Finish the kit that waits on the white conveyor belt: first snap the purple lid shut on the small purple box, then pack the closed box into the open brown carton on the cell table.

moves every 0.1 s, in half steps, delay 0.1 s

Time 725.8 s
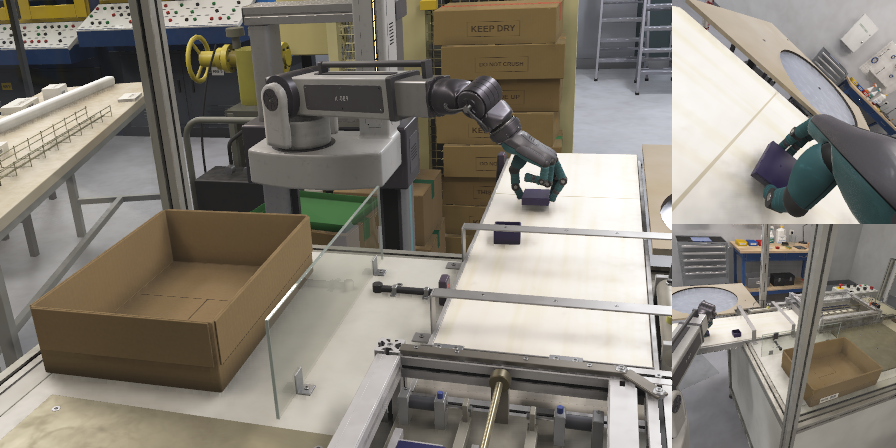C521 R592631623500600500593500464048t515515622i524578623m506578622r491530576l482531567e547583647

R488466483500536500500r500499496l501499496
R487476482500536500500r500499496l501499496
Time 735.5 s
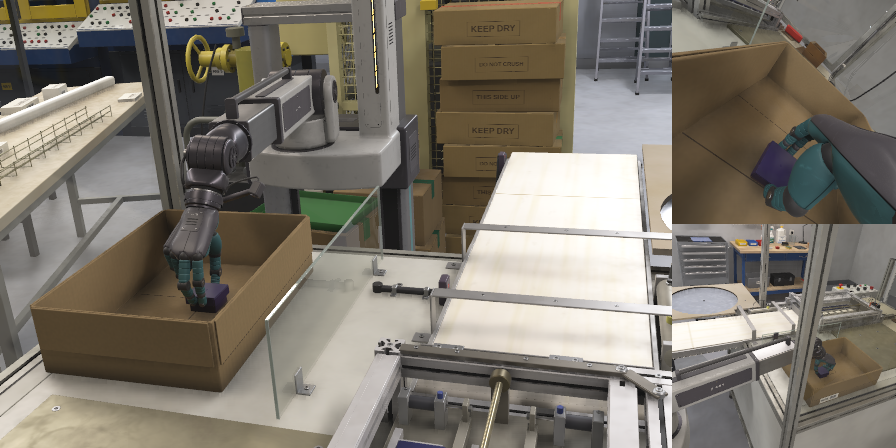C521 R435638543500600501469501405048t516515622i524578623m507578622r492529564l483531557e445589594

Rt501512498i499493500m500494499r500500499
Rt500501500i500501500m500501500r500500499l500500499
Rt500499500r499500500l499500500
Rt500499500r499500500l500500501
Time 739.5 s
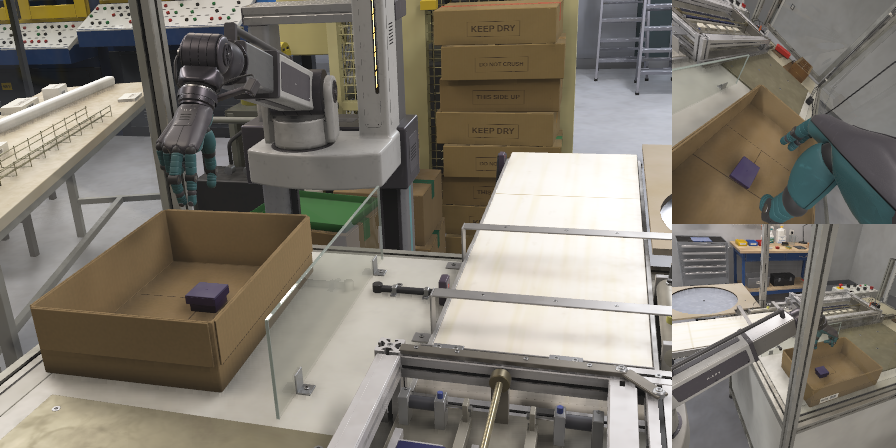C521 R437596551500600500469500405073t515504622i524591622m507591623r492532579l482532571e446554602

hold
hold
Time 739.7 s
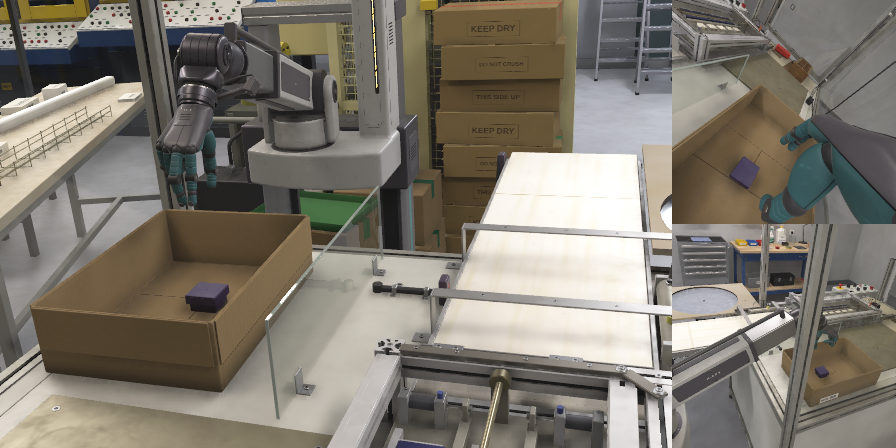C521 R437596551500600501469500405073t515504622i524591622m507591623r492532579l482532571e446554602

hold
hold
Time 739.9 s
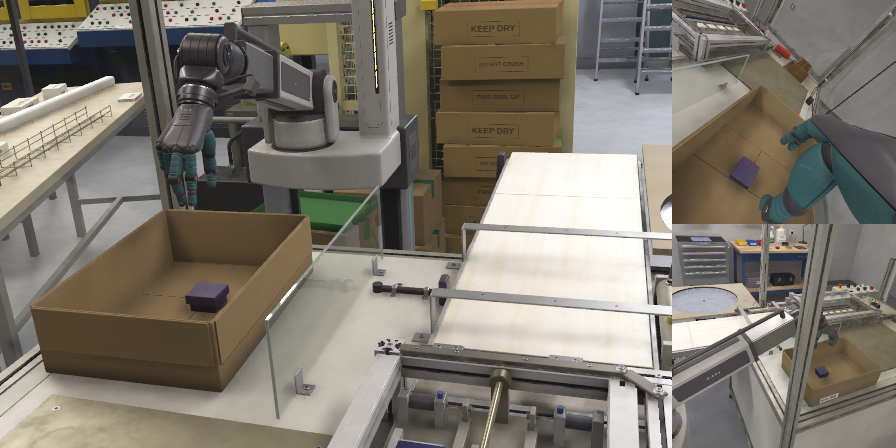C521 R437596551500600500469500405073t515504622i524591622m507591623r492532579l482532571e446554602

hold
hold
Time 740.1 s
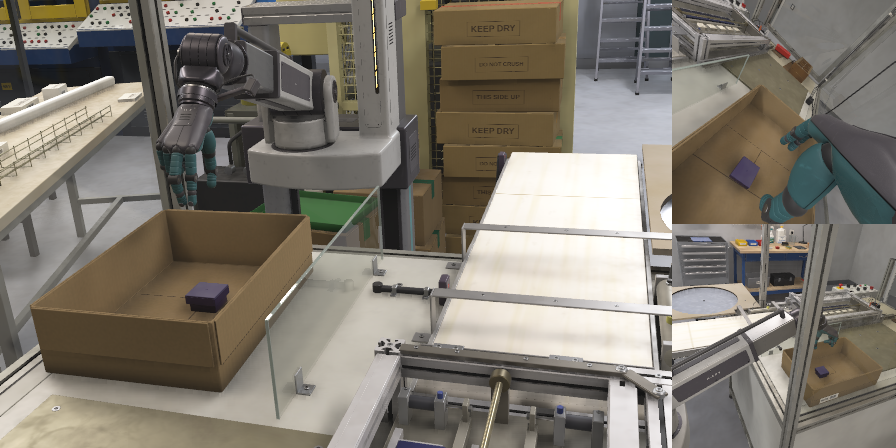C521 R437596551500600500469500405073t515504622i524591622m507591623r492532579l482532571e446554602

done
